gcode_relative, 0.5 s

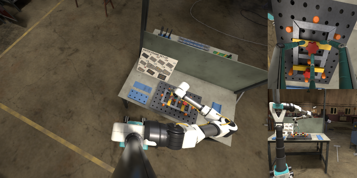R 401 -372 930, 0 0 -100, 76 -65 0, 61, tips 0 -37 199, 32 19 199, -32 19 199. Base. Camera 28 -6 2042, 36 4 -93, 11 -99 -1

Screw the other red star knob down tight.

G91 G1 X0.0 Y-0.1 Z-0.1 A0.0 B0.1 C57.0 S61.7
